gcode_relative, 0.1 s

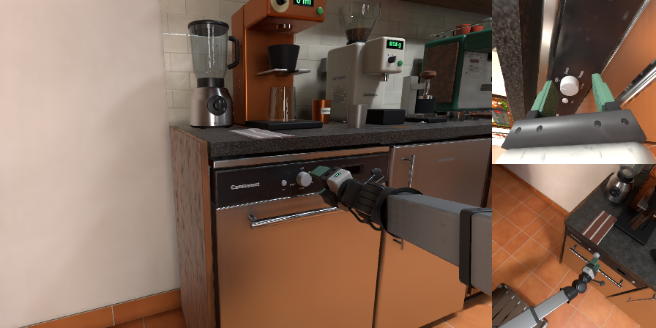R 894 -270 777, 100 0 0, 0 -49 -87, 58. Camera 290 198 988, 91 -37 -21, -38 -93 -1

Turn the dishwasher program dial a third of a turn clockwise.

G91 G1 X1.6 Y5.6 Z0.3 A0.0 B0.0 C0.0 S63.1
